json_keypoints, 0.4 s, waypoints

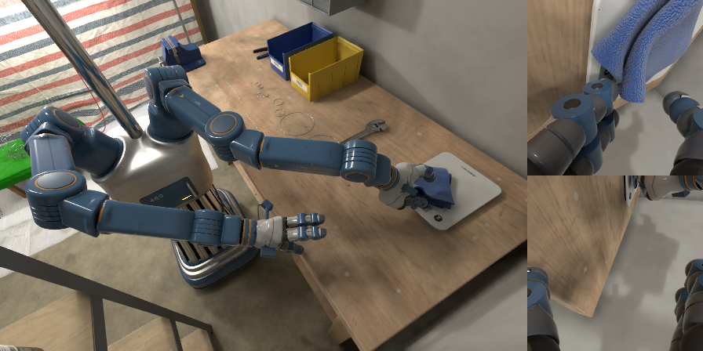R 633 289 87, 48 82 -32, 16 28 95, 115, tips 0 -71 116, 15 71 117, -15 70 117. L 673 585 64, 36 63 -69, -28 78 56, 38, tips 0 54 116, 15 -6 119, -15 -7 119. Camera 825 170 642, -58 18 -80, 47 87 -14
{"right": {"points": [576.2, 191.0, 125.2, 622.8, 270.6, 23.1, 644.0, 308.0, 150.6], "thumb": [0.0, -71.5, 115.7], "index": [15.4, 70.6, 117.5], "middle": [-15.5, 70.4, 117.3]}, "left": {"points": [629.8, 509.4, 146.7, 665.1, 607.6, 80.8, 681.6, 562.7, 48.1], "thumb": [0.0, 54.0, 116.0], "index": [15.3, -6.1, 118.8], "middle": [-15.3, -6.9, 119.2]}}

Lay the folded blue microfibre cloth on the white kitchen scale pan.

{"right": {"points": [576.0, 191.3, 125.3, 622.7, 270.8, 23.2, 643.9, 308.2, 150.7], "thumb": [0.0, -71.7, 116.0], "index": [15.4, 70.7, 117.0], "middle": [-15.5, 70.8, 117.1]}, "left": {"points": [624.6, 517.8, 148.1, 661.6, 618.9, 87.7, 679.0, 575.4, 53.4], "thumb": [0.0, 54.4, 115.9], "index": [15.3, -6.0, 119.2], "middle": [-15.3, -7.3, 119.4]}}
